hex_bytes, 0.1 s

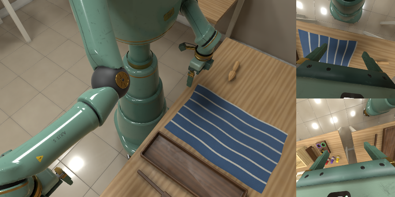R -242 589 81, 0 100 0, 62 0 79, 110. L 209 744 598, 0 100 0, 62 0 79, 110. Base. Camera 878, 0 84 54, 100 0 0

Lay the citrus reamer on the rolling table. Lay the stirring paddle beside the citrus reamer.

80080080080080080000080080080080080080000085C78B80F
